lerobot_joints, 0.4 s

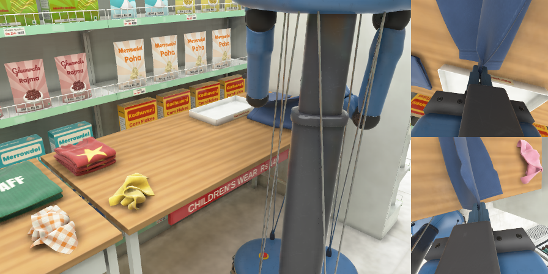R joints -44 -2 134 -16 -108 -23, 390 -3 986, 46 7 -88, 77 -53 36, 5. L joints 2 16 96 0 -103 -127, 564 233 893, 17 1 -98, -81 57 -13, 8. Torso joints 700. Base. Camera -1226 145 1454, 90 19 -40, 20 -98 -1
{"right_j1.pos": -43.8, "right_j2.pos": -2.2, "right_j3.pos": 133.9, "right_j4.pos": -16.3, "right_j5.pos": -107.6, "right_j6.pos": -23.2, "right_grip.pos": 5, "left_j1.pos": 2.0, "left_j2.pos": 16.2, "left_j3.pos": 96.4, "left_j4.pos": -0.3, "left_j5.pos": -102.5, "left_j6.pos": -126.7, "left_grip.pos": 8, "t1.pos": 699.6, "forward.pos": 0.0, "left.pos": 0.0, "turn_left.pos": 0.0}

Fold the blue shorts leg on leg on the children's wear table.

{"right_j1.pos": -44.0, "right_j2.pos": -2.2, "right_j3.pos": 134.0, "right_j4.pos": -16.5, "right_j5.pos": -107.6, "right_j6.pos": -23.1, "right_grip.pos": 7, "left_j1.pos": 2.1, "left_j2.pos": 16.1, "left_j3.pos": 96.5, "left_j4.pos": -0.3, "left_j5.pos": -102.5, "left_j6.pos": -126.8, "left_grip.pos": 7, "t1.pos": 699.6, "forward.pos": 9.2, "left.pos": -7.1, "turn_left.pos": 0.0}
